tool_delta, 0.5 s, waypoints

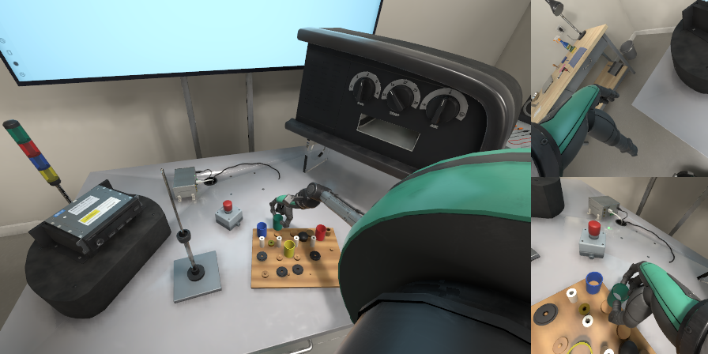R 47 662 583, -26 95 -17, -52 1 85, 19, tips 17 24 106, 17 70 108, 7 45 65, -10 42 57, -22 42 52. L -507 469 58, 1 100 -1, 97 -1 -23, 96, tips 15 12 123, 21 -106 124, 4 -106 125, -13 -107 122, -28 -104 102. Base. Head -42 38. Camera 1487, 0 62 79, 100 0 0

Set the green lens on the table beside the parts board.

R469553498483500551485t500503499i501496499m500500500r500500500l500500500 L500500500 B500500500
